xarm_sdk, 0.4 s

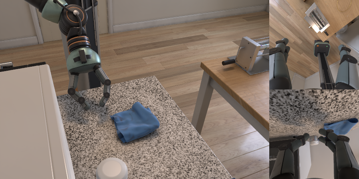R 297 -528 46, 55 -52 -66, 73 68 7, 24, tips 0 -21 145, 12 20 147, -12 20 147. L 656 237 292, 0 0 -100, 0 -100 0, 126, tips 0 75 145, 12 -74 147, -12 -74 147. Camera 580 -924 474, -31 72 -63, 91 41 2
right.set_servo_cartesian([297.0, -528.1, 45.9, 173.7, 48.7, 127.9])
right.set_gripper_position(160)
right.move_thumb(0.0, -21.0, 145.4)
right.move_index(11.5, 20.0, 147.0)
right.move_middle(-11.5, 19.7, 147.0)
left.set_servo_cartesian([656.0, 236.6, 291.6, -179.9, 0.1, 0.0])
left.set_gripper_position(850)
left.move_thumb(0.0, 75.2, 145.4)
left.move_index(11.5, -74.1, 146.5)
left.move_middle(-11.5, -74.1, 146.5)

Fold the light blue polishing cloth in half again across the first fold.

right.set_servo_cartesian([311.1, -482.6, 38.2, 178.7, 55.9, 133.7])
right.set_gripper_position(158)
right.move_thumb(0.0, -20.5, 146.2)
right.move_index(11.5, 19.7, 146.9)
right.move_middle(-11.5, 19.8, 147.0)
left.set_servo_cartesian([656.3, 237.3, 291.3, -179.9, 0.1, 0.0])
